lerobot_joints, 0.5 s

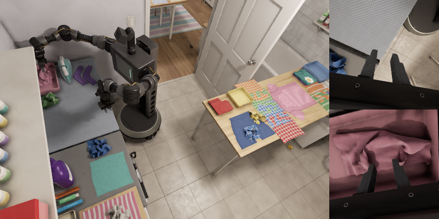R joints 108 53 -119 58 -74 9 -66, 594 -617 936, 17 -11 -98, -33 -94 5, 32. L joints 124 25 -113 123 -67 22 92, 437 174 1003, 0 0 -100, -100 8 0, 28. Torso joints 680. Base. Camera 775 970 2238, -45 -34 -83, -71 70 9
{"right_j1.pos": 108.1, "right_j2.pos": 53.2, "right_j3.pos": -118.7, "right_j4.pos": 57.9, "right_j5.pos": -73.9, "right_j6.pos": 9.3, "right_j7.pos": -65.8, "right_grip.pos": 29, "left_j1.pos": 124.4, "left_j2.pos": 25.3, "left_j3.pos": -112.9, "left_j4.pos": 123.5, "left_j5.pos": -67.1, "left_j6.pos": 21.6, "left_j7.pos": 91.6, "left_grip.pos": 25, "t1.pos": 680.3, "forward.pos": 0.0, "left.pos": 0.0, "turn_left.pos": 0.0}

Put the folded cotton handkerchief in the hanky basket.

{"right_j1.pos": 108.0, "right_j2.pos": 51.2, "right_j3.pos": -124.9, "right_j4.pos": 61.7, "right_j5.pos": -75.1, "right_j6.pos": 1.3, "right_j7.pos": -62.0, "right_grip.pos": 31, "left_j1.pos": 124.4, "left_j2.pos": 25.3, "left_j3.pos": -112.9, "left_j4.pos": 123.5, "left_j5.pos": -67.0, "left_j6.pos": 21.6, "left_j7.pos": 91.7, "left_grip.pos": 25, "t1.pos": 680.4, "forward.pos": 0.1, "left.pos": 0.0, "turn_left.pos": 0.0}
